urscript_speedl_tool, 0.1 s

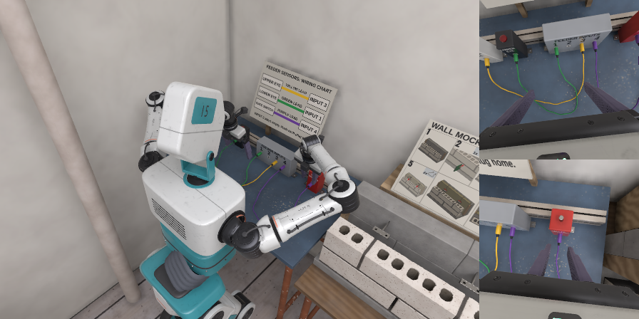R 311 1002 1030, 15 95 27, 72 8 -69, 42. L 0 962 1179, 20 96 21, 72 0 -69, 128. Base. Camera 1130, 0 66 75, 100 0 0

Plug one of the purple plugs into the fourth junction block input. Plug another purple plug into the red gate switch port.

speedl(in_tool([-0.098, -0.003, -0.116, -0.06, -0.01, -0.10]), a=5) # right
rq_move(91) # right
speedl(in_tool([0.000, 0.000, 0.000, 0.00, 0.00, 0.00]), a=5) # left
rq_move(0) # left
set_base([0.000, 0.000, 0.00])
